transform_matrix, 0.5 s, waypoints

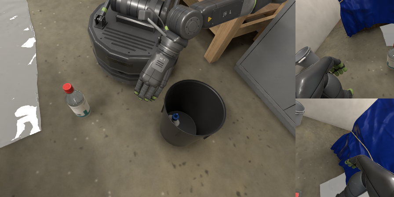R 555 -198 619, 0 0 -100, 100 0 0, 96, tips 15 -12 123, 21 106 124, 4 106 125, -13 107 122, -28 104 102. L 435 183 359, -1 -16 -99, -99 12 -1, 51, tips 15 -14 124, 21 -80 125, 4 -80 125, -12 -80 122, -27 -82 109. Camera 720 256 807, -48 -9 -87, -33 94 8
right matrix: 0.000 1.000 0.001 0.555 1.000 0.000 -0.004 -0.198 -0.004 0.001 -1.000 0.619; gripper: 0.096; thumb: 0.015 -0.012 0.123; index: 0.021 0.106 0.124; middle: 0.004 0.106 0.125; ring: -0.013 0.107 0.122; little: -0.028 0.104 0.102
left matrix: -0.123 -0.992 -0.012 0.435 -0.979 0.124 -0.164 0.183 0.164 -0.008 -0.986 0.359; gripper: 0.051; thumb: 0.015 -0.014 0.124; index: 0.021 -0.080 0.125; middle: 0.004 -0.080 0.125; ring: -0.012 -0.080 0.122; little: -0.027 -0.082 0.109

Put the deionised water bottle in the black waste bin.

right matrix: -0.001 1.000 0.001 0.555 1.000 0.001 -0.003 -0.198 -0.003 0.001 -1.000 0.618
left matrix: -0.392 -0.920 -0.009 0.457 -0.919 0.392 -0.050 0.041 0.050 -0.011 -0.999 0.351; gripper: 0.055; thumb: 0.015 -0.012 0.124; index: 0.021 -0.083 0.125; middle: 0.004 -0.082 0.125; ring: -0.012 -0.083 0.122; little: -0.028 -0.085 0.109
